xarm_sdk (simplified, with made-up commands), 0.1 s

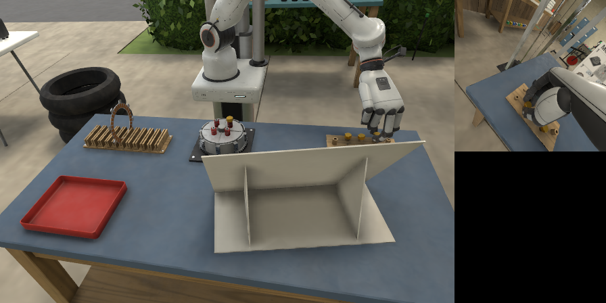R 464 590 42, 0 -1 -100, 94 33 0, 11, tips 22 49 176, 34 83 177, 9 81 177, -14 61 79, -31 60 72. Base. Camera 1304 316 636, -75 -19 -64, -19 98 -7
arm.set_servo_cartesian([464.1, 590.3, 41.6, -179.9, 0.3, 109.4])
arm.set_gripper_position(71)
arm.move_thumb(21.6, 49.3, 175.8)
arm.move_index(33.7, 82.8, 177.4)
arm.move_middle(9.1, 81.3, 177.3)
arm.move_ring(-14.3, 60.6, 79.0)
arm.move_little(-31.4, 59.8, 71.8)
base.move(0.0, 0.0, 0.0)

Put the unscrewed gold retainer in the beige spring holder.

arm.set_servo_cartesian([463.2, 588.7, 40.7, -179.8, 0.2, 109.4])
arm.set_gripper_position(0)
arm.move_thumb(20.6, 57.9, 173.3)
arm.move_index(32.5, 79.6, 176.1)
arm.move_middle(8.8, 75.3, 174.7)
arm.move_ring(-14.8, 60.3, 79.4)
arm.move_little(-30.8, 59.8, 71.8)
